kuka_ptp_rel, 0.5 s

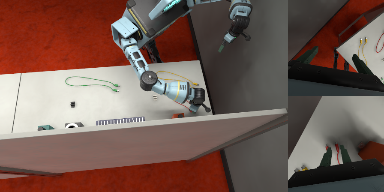R joints 114 22 -96 62 -92 76 -153, 666 -170 54, 16 4 -99, 24 -97 0, 28. L joints 145 39 -102 92 -67 97 -128, 512 216 273, 0 0 -100, 0 -100 0, 110. Torso joints 418. Base. Camera 753 -756 1341, -28 28 -92, 67 75 3

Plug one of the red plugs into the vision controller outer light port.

R: PTP_REL {A1 -1.77, A2 5.20, A3 -1.33, A4 10.22, A5 -5.31, A6 -6.34, A7 6.38}
L: PTP_REL {A1 -0.02, A2 0.04, A3 -0.01, A4 -0.04, A5 -0.01, A6 0.00, A7 -0.07}
